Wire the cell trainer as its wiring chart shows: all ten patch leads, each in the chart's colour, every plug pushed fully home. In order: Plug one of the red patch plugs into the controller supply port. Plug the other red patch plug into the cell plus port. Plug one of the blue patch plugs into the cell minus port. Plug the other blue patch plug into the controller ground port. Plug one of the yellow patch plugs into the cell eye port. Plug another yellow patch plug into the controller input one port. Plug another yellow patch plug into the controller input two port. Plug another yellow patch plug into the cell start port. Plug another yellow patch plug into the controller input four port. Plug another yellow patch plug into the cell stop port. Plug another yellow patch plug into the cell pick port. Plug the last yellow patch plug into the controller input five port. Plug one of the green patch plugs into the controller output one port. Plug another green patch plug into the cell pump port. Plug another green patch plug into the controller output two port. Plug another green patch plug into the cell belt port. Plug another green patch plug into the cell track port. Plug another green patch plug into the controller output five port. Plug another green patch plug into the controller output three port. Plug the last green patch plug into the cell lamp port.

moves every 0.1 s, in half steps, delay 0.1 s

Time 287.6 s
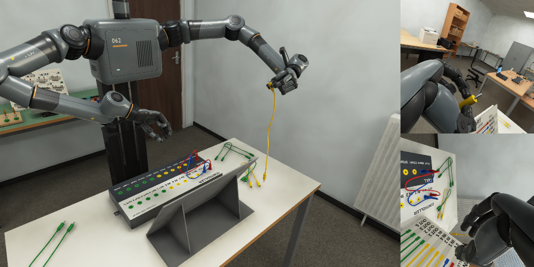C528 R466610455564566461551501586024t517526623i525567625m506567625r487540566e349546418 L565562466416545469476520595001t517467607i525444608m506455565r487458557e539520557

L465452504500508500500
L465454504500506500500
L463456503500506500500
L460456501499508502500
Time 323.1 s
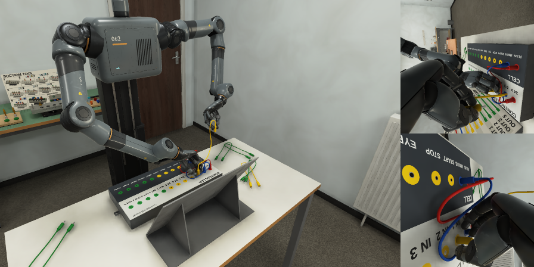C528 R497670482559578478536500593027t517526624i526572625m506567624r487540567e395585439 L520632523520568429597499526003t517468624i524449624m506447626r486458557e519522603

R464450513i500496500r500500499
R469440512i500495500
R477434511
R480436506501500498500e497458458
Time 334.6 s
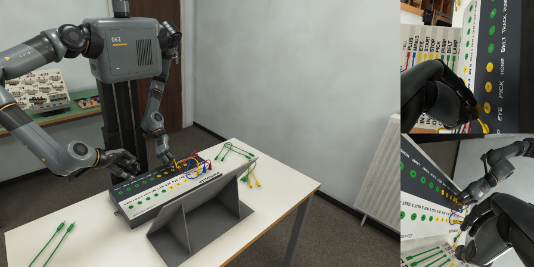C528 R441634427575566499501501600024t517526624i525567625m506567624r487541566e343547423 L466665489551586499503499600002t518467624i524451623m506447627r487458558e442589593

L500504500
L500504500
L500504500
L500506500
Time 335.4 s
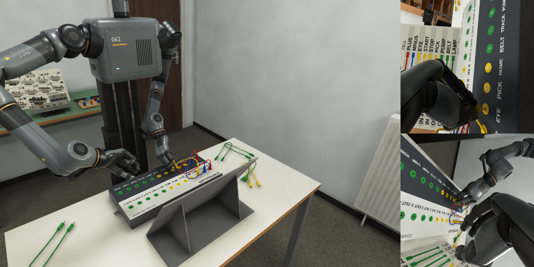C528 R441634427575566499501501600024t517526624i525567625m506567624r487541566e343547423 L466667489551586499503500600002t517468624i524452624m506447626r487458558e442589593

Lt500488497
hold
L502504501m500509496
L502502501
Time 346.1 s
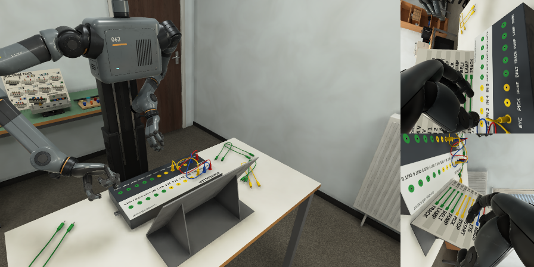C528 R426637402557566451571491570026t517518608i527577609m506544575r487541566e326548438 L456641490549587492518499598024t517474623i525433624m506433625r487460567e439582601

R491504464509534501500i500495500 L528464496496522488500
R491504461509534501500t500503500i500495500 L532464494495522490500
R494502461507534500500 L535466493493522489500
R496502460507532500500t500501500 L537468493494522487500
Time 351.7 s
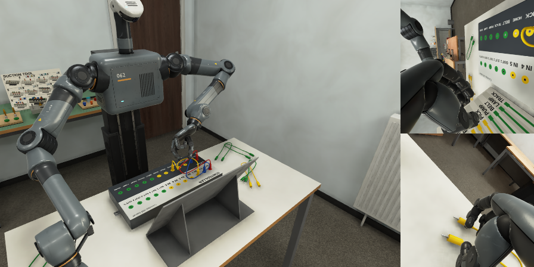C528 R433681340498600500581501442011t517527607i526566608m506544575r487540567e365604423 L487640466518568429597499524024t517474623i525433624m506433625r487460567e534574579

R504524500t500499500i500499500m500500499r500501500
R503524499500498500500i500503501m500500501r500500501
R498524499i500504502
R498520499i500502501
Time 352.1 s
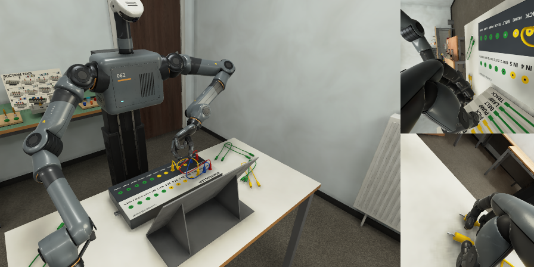C528 R434686340499600500582501443010t518528607i526565608m506544574r487541566e369606423 L487640466518568429597499524024t517474623i525433624m506433625r487460567e534574579

R500518500
R500514500
R502510501
hold
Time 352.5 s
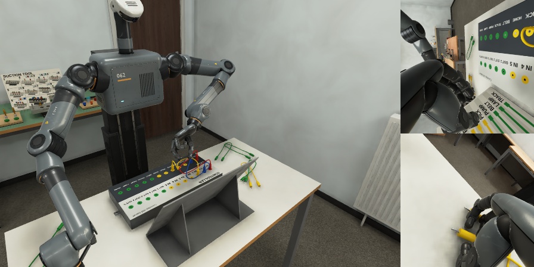C528 R434690340499600500582501443011t517527607i526565608m506544575r487540566e373607424 L487640466518568429597499524024t517474623i525433624m506433625r487460567e534574579

R500506500t500500501i500501501
hold
Ri500502501
hold
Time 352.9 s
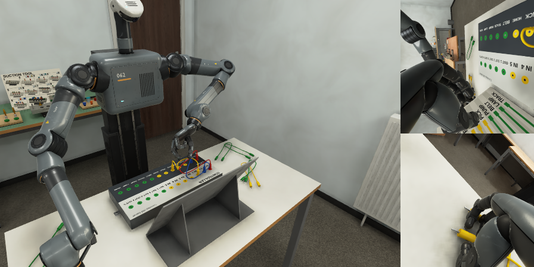C528 R434690340499600499582501443011t517527607i526565608m506544575r487540566e373607424 L487640466518567428597499523024t517474623i525433624m506433625r487460567e534574579

Ri500502501
hold
hold
Rt500504501i500497501
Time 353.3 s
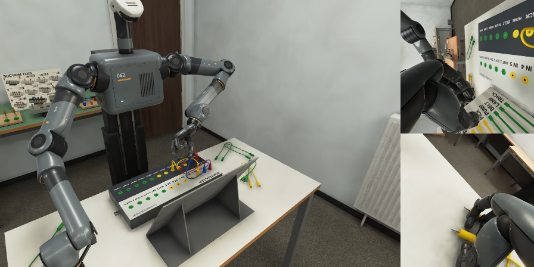C528 R434690340499600499582501443011t518527607i526565608m506544575r487540566e373607424 L487640466518567428597499523024t517474623i525433624m506433625r487460567e534574579

Ri500496501
R500506500t500504500i500495500
Ri500495500
Ri500495500
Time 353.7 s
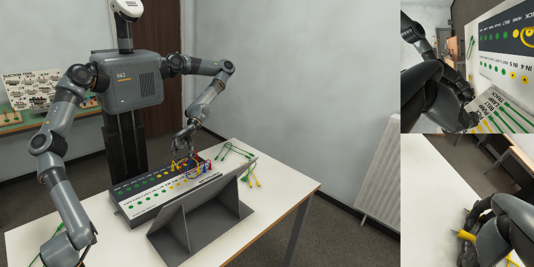C528 R434690340499600499582501443005t518531607i525561609m506544575r487540566e373607423 L487640466518568428597499524024t517474623i525433624m506433625r487460567e534574579

Rt500501500i500496500
Rt500502501i500496501
Rt500499500i500500501
Rt500501499i500499499m500500499r500500499
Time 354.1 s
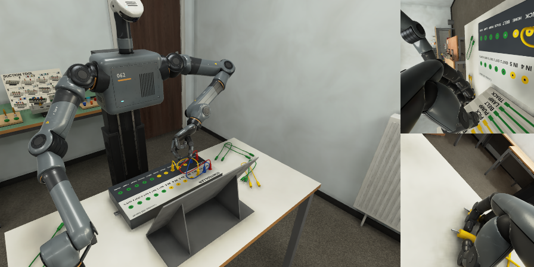C528 R434690340499600499582501443002t518532607i525557609m506544575r487540566e373607423 L487640466518568428597499524024t517474623i525433624m506433625r487460567e534574579

Rt500502499i500498498m500500497r500500497
Rt500504499i500496498
Rm500500497r500500497
Ri500497500m500500497r500500497
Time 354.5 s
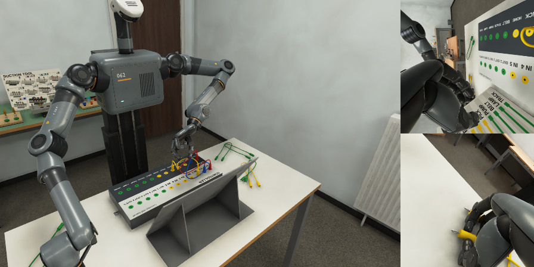C528 R434690340499600500582501443001t517532606i525556608m506544572r487540564e373607424 L487640466518568428597499524024t517474623i525433624m506433625r487460567e534574579

Rm500500497
Rm500500497r500500497
R497504501
Rm500500497r500501498
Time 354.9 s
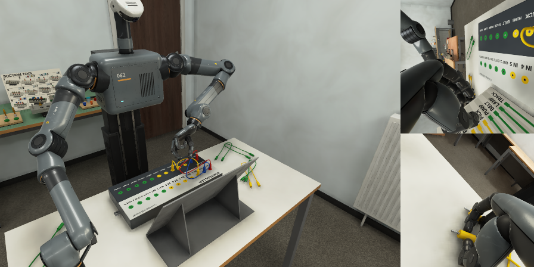C528 R434690340499600499582501443001t517532607i525556608m506544568r487541560e373607424 L487640466518568428597499524024t517474623i525433624m506433625r487460567e534574579

R497502501
hold
hold
R498500499
R498496499
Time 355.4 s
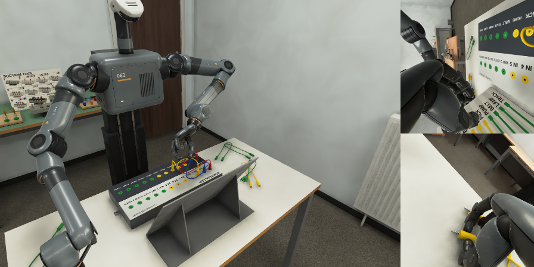C528 R434690340499600500582501443001t517532607i525556608m506544566r487541559e373607424 L487640466518568428597499524024t517474623i525433624m506433625r487460567e534574579

R500494500t501504499i500496498m500501499r500501499
R500490500
R499484502
R499480502
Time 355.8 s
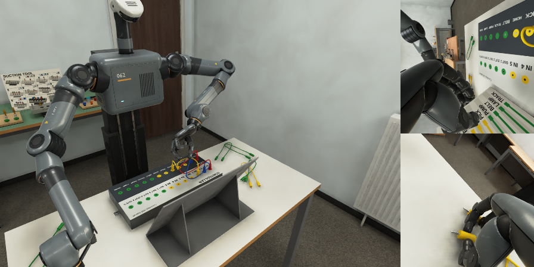C528 R434688340498600500582501443001t517533607i525556609m506545565r487542558e372606424 L487640465518568429597499524024t517474623i525433624m506433625r487460567e534574579

R499478502
R500480500
hold
hold
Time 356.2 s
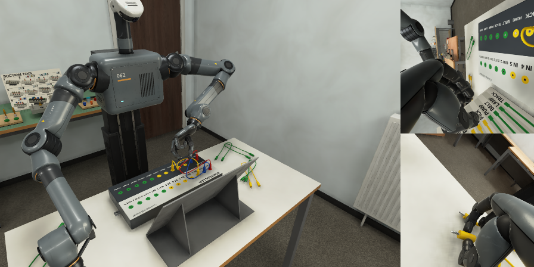C528 R434684340498600500582501443001t517533607i525556609m506545565r487542558e368605423 L487640466518568428597499523024t517474623i525433624m506433625r487460567e534574579

hold
hold
hold
hold
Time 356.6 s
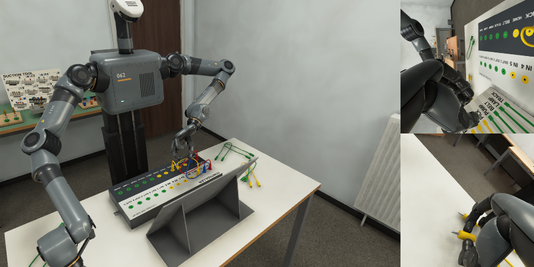C528 R434684340498600500582501443001t517533607i525556609m506545565r487542558e368605423 L487640466518568429597499524024t517474623i525433624m506433625r487460567e534574579

R499488502505500496500
R499476502510498492500
R496466502513498490500
R497460505517498487500
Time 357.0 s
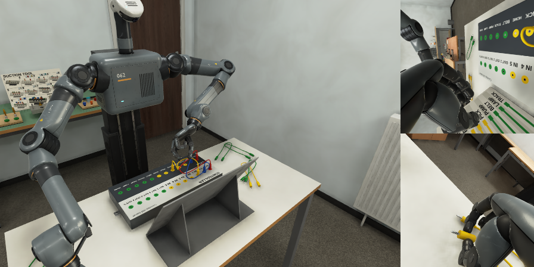C528 R434681341502600504582500443001t517533607i525556609m506545565r487542558e368604423 L487640466518568429597499524024t517474623i525433624m506433625r487460567e534574579

R498458503518500485500
R498460503518500485500
R498458503518498485500
R498458503518498485500
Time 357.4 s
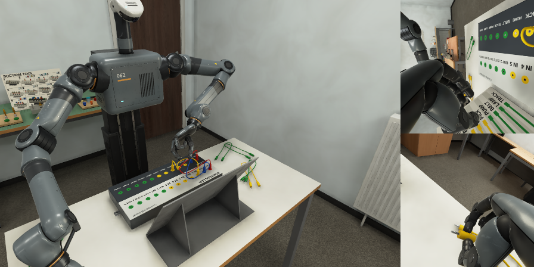C528 R433672342513598517583499444001t517533607i525556609m506545565r487542558e366602421 L487640466518568429597499524024t517474623i525433624m506433625r487460567e534574579

R497458505518498485500
R495460504518498485500
R497460505518498485500
R497462505518498485500
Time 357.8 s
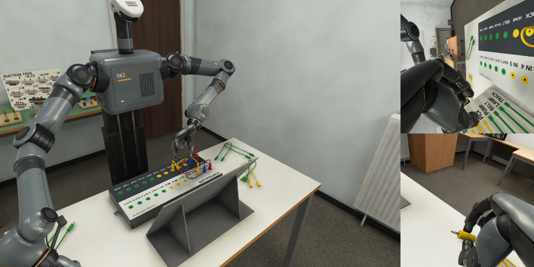C528 R433663343523592530583497445001t517533607i525556609m506545565r487542558e366599420 L487640466518568428597499524024t517474623i525433624m506433625r487460567e534574579

R498464503518498485500
R501462503518498485500
R501464503517498487500
R498470503513498490500
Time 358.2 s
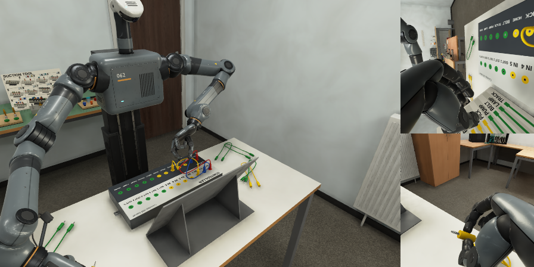C528 R433654344532585543584496446001t517533607i525556609m506545565r487542558e369597418 L487640466518568429597499524024t517474623i525433624m506433625r487460567e534574579

R497478501510500492500
R497484501508500495500
hold
hold
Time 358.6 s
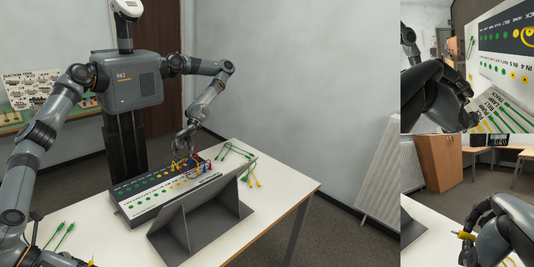C528 R433650345536580549584495446001t517533607i525556609m506545565r487542558e371595417 L487640466518568429597499524024t517474623i525433624m506433625r487460567e534574579

R500500500501500498500
hold
R500500500500500500500
hold
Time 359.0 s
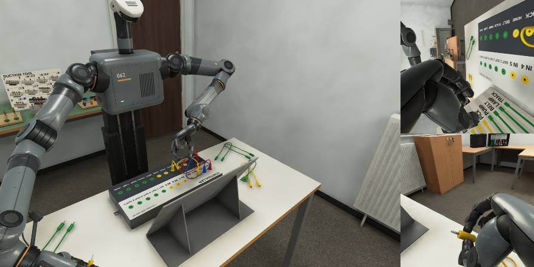C528 R433650345537579549584495446001t517533607i525556609m506545565r487542558e372594416 L487640466518568429597499524024t517474623i525433624m506433625r487460567e534574579

R500498500
R500492500e494490499 L500492500
R500480500e494478499 L500480500e500482500
R499466502e497468501 L500468500e500468500
R499456502t502504499e499458502 L499456502e500456500
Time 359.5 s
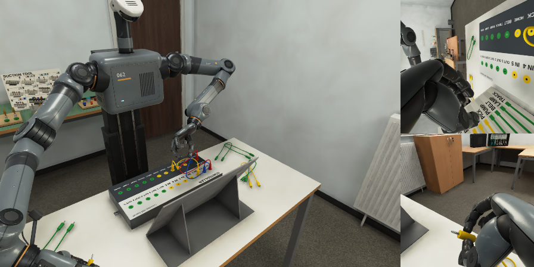C528 R433648344537579549584495446001t517533607i525556609m506545565r487542558e371592416 L487638465518568429597499524024t517474623i525433624m506433625r487460567e534572579

R499448502e494454501 L499448502e502448501
R500448500e494456501 L499450502e502450501
R500452500e496458500 L500452500e500454500
R500460500e500460500 L501458498e500460500
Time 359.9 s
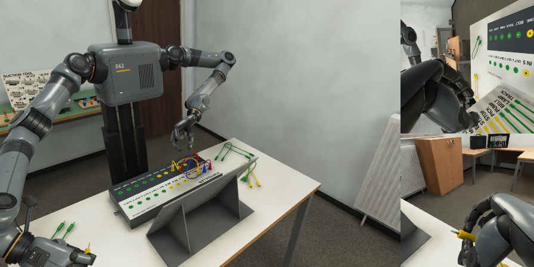C528 R433637345537579549584495446001t518533607i525556609m506545565r487542558e370583416 L487627466518568429597499524024t517474623i525433624m506433625r487460567e534562579

R500462500e500462500 L500462500e500462500
R500464500e502462501 L500464500e500464500
R499464502e502462501 L500464500e500464500
R501460503e500458500 L500460500e500460500
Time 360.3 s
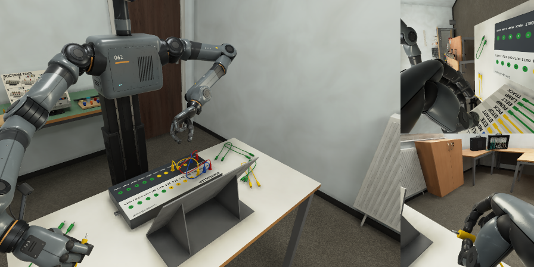C528 R433628344537579549584495446001t518533607i525556609m506545565r487542558e370574416 L487618465518568429597499524024t517474623i525433624m506433625r487460567e534553579

R502456501e500456500 L500456500e500456500
R500456500e500458500 L500458500e500456500
R500460500e502458501 L499460502e500460500
R500466500e506458499 L500466500e499466502
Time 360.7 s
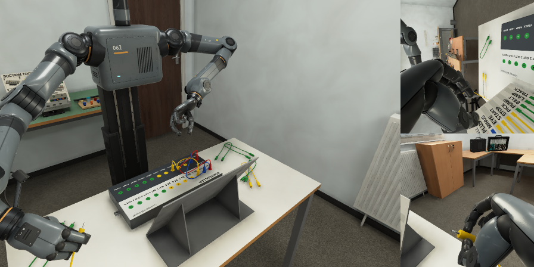C528 R433619345537579549584495446001t518533607i525556609m506545565r487542558e370565416 L487609465518568429597499524024t517474623i525433624m506433625r487460567e534544579

R500478500e508468498 L500478500e498476499
hold
R500498500
L500498500
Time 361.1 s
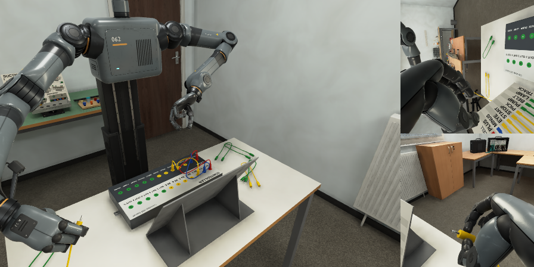C528 R433615345537579549584495446001t518533607i525556609m506545565r487542558e371559416 L487605466518568428597499523024t517474623i525433624m506433625r487460567e534539578

hold
hold
hold
R499486506503500495500
